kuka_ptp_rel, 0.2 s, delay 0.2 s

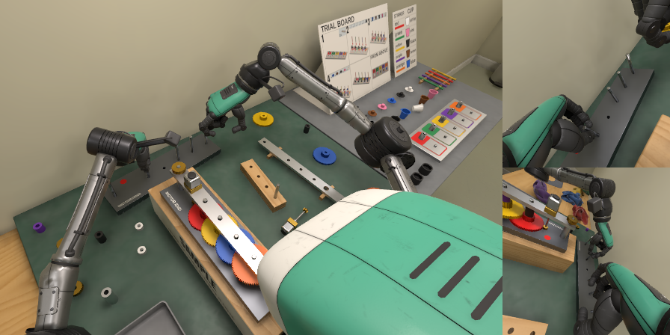R joints 118 38 -70 73 108 -83 -30, 638 -120 133, 0 0 -100, 34 94 0, 25, tips 16 19 107, 16 75 108, 6 43 74, -10 40 66, -22 39 60. L joints 109 30 -68 80 69 -72 25, 709 70 71, 4 -6 -100, -92 39 -6, 2, tips 15 -39 124, 20 -58 126, 3 -53 125, -9 -33 67, -20 -34 61. Torso joints 81. Base. Camera 201 189 621, 48 -46 -75, -62 -78 8

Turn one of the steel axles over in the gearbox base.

R: GRIP(25.5)
L: GRIP(0.3)
L: SET_thumb({thumb_x 1.1, thumb_y -3.8, thumb_z 0.3})
L: SET_index({index_x 0.0, index_y 3.0, index_z -0.8})
L: SET_middle({middle_x -0.2, middle_y -3.0, middle_z 0.6})
